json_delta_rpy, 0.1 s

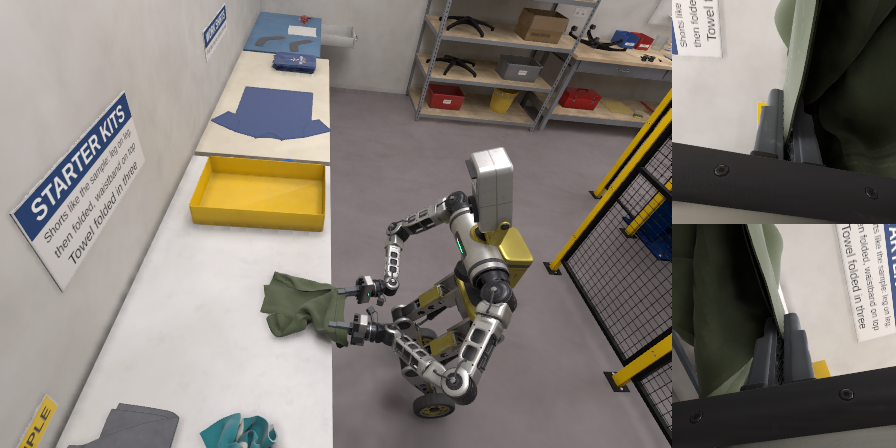R 515 43 852, 98 21 3, -2 -7 100, 3. L 552 189 860, 99 -17 -3, 0 17 -99, 4. Base. Camera 687 883 2010, -10 -72 -68, -99 4 11

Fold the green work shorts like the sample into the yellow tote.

{"right": {"position": {"x": -1.6, "y": 1.9, "z": -1.6}, "rotation": {"roll": 2.9, "pitch": 0.1, "yaw": 0.0}, "grip": 0.00}, "left": {"position": {"x": -1.5, "y": -0.1, "z": 7.1}, "rotation": {"roll": 3.2, "pitch": -0.4, "yaw": 0.0}, "grip": 0.04}}
